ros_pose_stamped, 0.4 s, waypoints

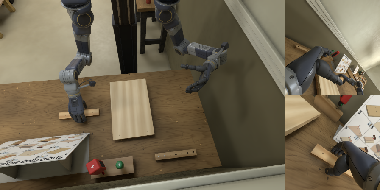R 464 -272 20, 0 0 -100, 100 2 0, 65, tips 15 7 124, 21 86 125, 4 87 125, -13 88 122, -28 90 109. L 443 250 281, 0 -100 0, -100 0 0, 96, tips 15 12 123, 21 -106 124, 4 -106 126, -12 -106 122, -28 -105 102. Base. Camera 790 1 819, -45 7 -89, 12 99 2
right_pose: {position: {x: 0.4637, y: -0.2718, z: 0.0199}, orientation: {x: -0.701, y: -0.713, z: 0.001, w: 0.000}}
right_gripper: {position: 0.0646}
right_thumb: {thumb_x: 0.0149, thumb_y: 0.0069, thumb_z: 0.1242}
right_index: {index_x: 0.0211, index_y: 0.0865, index_z: 0.1251}
right_middle: {middle_x: 0.0039, middle_y: 0.0867, middle_z: 0.1253}
right_ring: {ring_x: -0.0128, ring_y: 0.0878, ring_z: 0.1218}
right_little: {little_x: -0.0279, little_y: 0.0897, little_z: 0.1090}
left_pose: {position: {x: 0.4433, y: 0.2504, z: 0.2809}, orientation: {x: 0.498, y: -0.501, z: 0.501, w: 0.500}}
left_gripper: {position: 0.0960}
left_thumb: {thumb_x: 0.0152, thumb_y: 0.0122, thumb_z: 0.1230}
left_index: {index_x: 0.0212, index_y: -0.1058, index_z: 0.1242}
left_middle: {middle_x: 0.0041, middle_y: -0.1060, middle_z: 0.1256}
left_ring: {ring_x: -0.0125, ring_y: -0.1063, ring_z: 0.1221}
left_little: {little_x: -0.0277, little_y: -0.1047, little_z: 0.1020}
base: {forward: 0.0000, left: 0.0000, turn_left: 0.000}

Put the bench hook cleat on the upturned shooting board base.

right_pose: {position: {x: 0.4647, y: -0.2731, z: 0.0207}, orientation: {x: -0.701, y: -0.713, z: 0.001, w: 0.000}}
right_gripper: {position: 0.0650}
right_thumb: {thumb_x: 0.0150, thumb_y: 0.0071, thumb_z: 0.1242}
right_index: {index_x: 0.0211, index_y: 0.0866, index_z: 0.1251}
right_middle: {middle_x: 0.0039, middle_y: 0.0865, middle_z: 0.1255}
right_ring: {ring_x: -0.0128, ring_y: 0.0876, ring_z: 0.1218}
right_little: {little_x: -0.0277, little_y: 0.0898, little_z: 0.1088}
left_pose: {position: {x: 0.4434, y: 0.2503, z: 0.2809}, orientation: {x: 0.498, y: -0.501, z: 0.501, w: 0.500}}
left_thumb: {thumb_x: 0.0153, thumb_y: 0.0117, thumb_z: 0.1235}
left_index: {index_x: 0.0211, index_y: -0.1059, index_z: 0.1243}
left_middle: {middle_x: 0.0042, middle_y: -0.1061, middle_z: 0.1256}
left_ring: {ring_x: -0.0125, ring_y: -0.1065, ring_z: 0.1221}
left_little: {little_x: -0.0277, little_y: -0.1049, little_z: 0.1021}
